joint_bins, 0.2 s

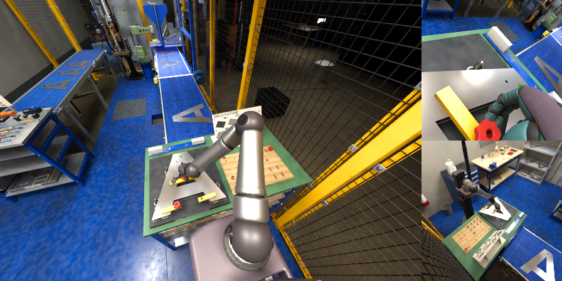R joints 23 67 45 116 37 -36 -71, 497 156 91, -1 1 -100, 94 33 0, 33, tips 15 22 124, 23 71 125, 6 70 124, -10 43 56, -22 42 51. Torso joints 858. Base. Camera 18 129 895, 66 -20 -72, -29 -96 0

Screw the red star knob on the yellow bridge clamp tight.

108 139 139 116 175 68 174 50 128 128 128 128 128 128 128 128 128 128 128 128 128 128 128 129 128 128 128
